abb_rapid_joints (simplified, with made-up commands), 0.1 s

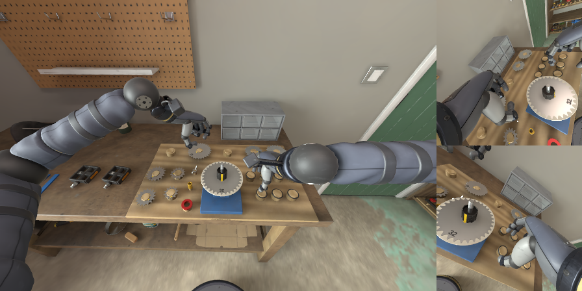R joints 103 50 -97 140 -121 80 -84, 422 -119 158, 2 11 -99, 100 2 2, 59, tips 15 10 124, 24 84 126, 6 84 125, -10 40 66, -21 39 60. L joints 82 44 -64 110 84 -71 29, 508 75 226, -10 -18 -98, -77 64 -3, 16, tips 17 -25 106, 17 -69 107, 6 -43 74, -10 -40 66, -22 -39 60. Torso joints 703. Base. Camera 134 2 542, 75 3 -66, 3 -100 0
T_ROB_R: MoveAbsJ [102.8,50.3,-97.3,140.5,-121.5,80.1,-84.5], v10, fine, tool0;
T_ROB_R: g_MoveTo 59.1;
T_ROB_R: Set_thumb [15.4,9.6,124.4];
T_ROB_R: Set_index [23.7,83.8,125.5];
T_ROB_R: Set_middle [6.1,83.6,125.2];
T_ROB_R: Set_ring [-10.0,40.1,66.0];
T_ROB_R: Set_little [-21.4,39.0,59.5];
T_ROB_L: MoveAbsJ [82.0,44.1,-63.8,110.4,84.0,-71.5,29.4], v10, fine, tool0;
T_ROB_L: g_MoveTo 16.0;
T_ROB_L: Set_thumb [16.8,-25.2,106.2];
T_ROB_L: Set_index [17.0,-68.9,107.5];
T_ROB_L: Set_middle [6.2,-43.4,74.2];
T_ROB_L: Set_ring [-10.4,-40.3,65.9];
T_ROB_L: Set_little [-21.6,-39.1,60.0];
Set_torso [702.6];
Set_base [0.0,0.0,0.0];

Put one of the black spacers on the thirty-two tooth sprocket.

T_ROB_R: MoveAbsJ [98.3,58.3,-102.9,137.2,-126.1,63.0,-109.7], v400, fine, tool0;
T_ROB_R: g_MoveTo 54.8;
T_ROB_R: Set_thumb [15.4,15.5,123.9];
T_ROB_R: Set_index [23.7,80.2,125.0];
T_ROB_R: Set_middle [6.0,81.5,124.7];
T_ROB_R: Set_ring [-10.0,40.1,65.0];
T_ROB_R: Set_little [-21.2,39.0,59.1];
T_ROB_L: MoveAbsJ [82.0,44.2,-63.8,110.4,84.1,-71.5,29.3], v10, fine, tool0;
T_ROB_L: Set_thumb [16.7,-25.2,106.2];
T_ROB_L: Set_index [17.0,-68.9,107.4];
T_ROB_L: Set_middle [6.2,-43.5,74.3];
T_ROB_L: Set_ring [-10.5,-40.4,65.9];
T_ROB_L: Set_little [-21.2,-38.6,59.6];
Set_base [0.1,0.0,0.0];
